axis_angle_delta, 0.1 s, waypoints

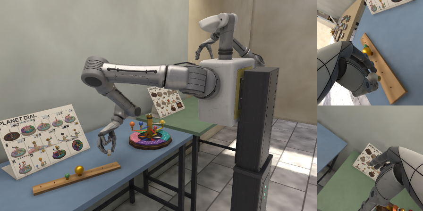R 408 -525 522, 0 0 -100, 100 0 0, 104, tips 9 -10 133, 25 112 135, 7 113 135, -11 113 131. L 512 334 96, -33 17 -93, -42 -91 -2, 18, tips 16 -32 134, 27 -66 136, 7 -66 135, -11 -45 62. Base. Camera -329 1010 611, 58 -77 -26, -80 -60 -1

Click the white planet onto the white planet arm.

right position: 0.0 -0.1 -0.1; rotation: 0.30 -0.94 0.13 0.1; thumb: 0.0 0.0 0.0
left position: -0.5 -11.1 4.2; rotation: 0.02 0.03 -1.00 9.6; gripper: 0.3; thumb: 0.1 -1.1 -0.2; index: -0.1 0.5 -0.1; middle: 0.0 0.2 -0.1; ring: 0.0 0.0 -0.1
base: 0.0 -0.1 0.0
